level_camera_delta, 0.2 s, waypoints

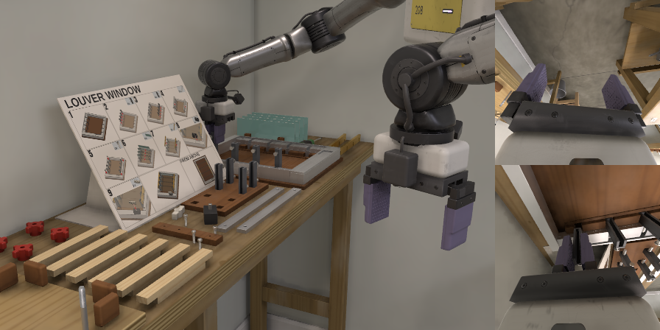R -89 364 1503, 0 100 0, 88 0 -47, 14. L 197 255 624, 0 100 0, 66 0 -75, 94. Base. Camera 453, 0 28 96, 100 0 0

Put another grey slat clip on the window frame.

R500505500500500500495 B500500500
